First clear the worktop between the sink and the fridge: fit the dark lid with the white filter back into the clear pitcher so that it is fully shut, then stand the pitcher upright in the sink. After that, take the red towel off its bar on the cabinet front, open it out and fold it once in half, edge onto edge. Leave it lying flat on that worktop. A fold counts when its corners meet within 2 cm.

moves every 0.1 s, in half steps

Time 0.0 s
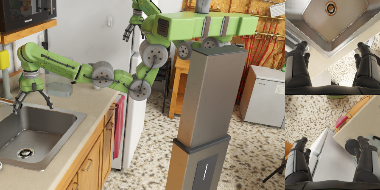C524 R501608703500600500418500443126t518426647i518574647m482574647r482426647e553572653 L396655530500600500582500557126t518574647i518426647m482426647r482574647e471611539

R504498498 L503498500t500499500i500501500m500501500r500499500
R504506498502500501500 L505498504499502502500t500494500i500506500m500506500r500494500
R503514500506500505500 L507498511499506504500t500488500i500512500m500512500r500488500
R502530501509500510500 L508498525498512506500t500489500i500512500m500512500r500488500
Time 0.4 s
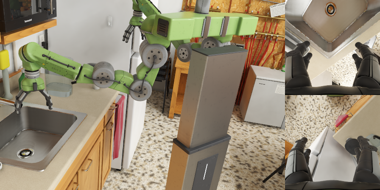C524 R501609704499600502418500443126t518426647i518574647m482574647r482426647e553576652 L396655531499600499584501555120t518568647i518432647m482432647r482568647e472611539

R503546503516500516500 L511498540495520509500t500491500i500511500m500511500r500489500
R510560501520500519500 L513498553494526513500t500494500i500511500m500511500r500489500
R523564498522500521500e537616468 L514498561493530515500t500495500i500511500m500511500r500489500e518514515
R543556492523500519500 L516500565493532515500t500495500i500511500m500511500r500489500
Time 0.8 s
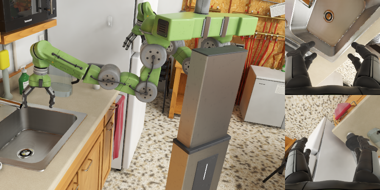C524 R503622704483597518418497443126t518426647i518574647m482574647r482426647e559599647 L398655544488599496593512536093t518557647i518448647m482448647r482552647e478615545

R564546483523500516500 L517500567493532518500t500493500i500511500m500511500r500489500
R583536475521500512500 L517500564492532516500t500492500i500511500m500511500r500489500
R598528473518502510500 L517500561490532512500t500491500i500512500m500512500r500488500
R605524473518502507500 L517498558485530508500t500491500i500512500m500512500r500488500
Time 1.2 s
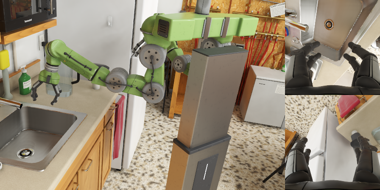C524 R521629700473590534418497443126t518426647i518574647m482574647r482426647e574620636 L400656557476597492596525511070t518547647i518461647m482461647r482539647e487621550

R609524476516504506500 L517498558482530506500t500491500i500512500m500512500r500488500
R608524483515508504500 L516498555479530503500t500492500i500512500m500512500r500488500
R606526495510512503500e561542452 L519496552477528499500t500490500i500505500m500505500r500494500
R606526505506516499500 L519496552474526499500t500488500i500506500m500506500r500494500
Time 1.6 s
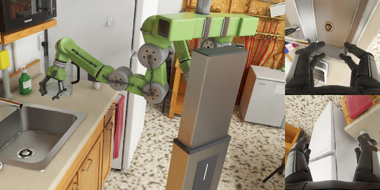C524 R543633698471585545415499448126t518426647i518574647m482574647r482426647e589633624 L404655569472594482596525486047t518536647i518472647m482472647r482527647e490620556

R605526515503522500500 L519496552476526501500t500488500
R607528521501526498500 L519498552476528501500t500497499i500507499m500507499r500493499
R607526524500526497500 L520498551474528499500t500490497i500518495m500518495r500483495
R607526524498526499500 L519496549474528499500t500498500i500502500m500502500r500499500
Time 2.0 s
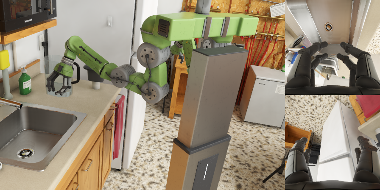C524 R563637702479584551408500462126t518426647i518574647m482574647r482426647e597639619 L407655579468590472591521465031t518527646i518480646m482480646r482520646e492619562

R606526523498526499500 L519496549476528501500t500492499i500507498m500507498r500494498
R606526523500528497500 L520496551476528501500t500501501i500491502m500491502r500509502
R606524523501528498500 L520498551476528501500r500506501
R604524522501526498500 L519498549476528501500t500502501
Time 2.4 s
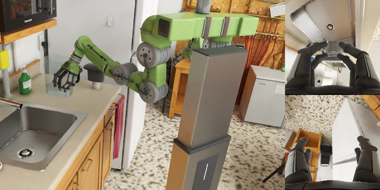C524 R589643708490583554402499483126t518426647i518574647m482574647r482426647e602642618 L411654591460583462580511441030t518524646i518478646m482478646r482522646e494618567

R601522522501526498500 L520498551476528501500
R593520520501524498500 L522496555477528502500
R577516517501518498500 L525498557483528504500
R556512510500514500500 L530500561488530508500
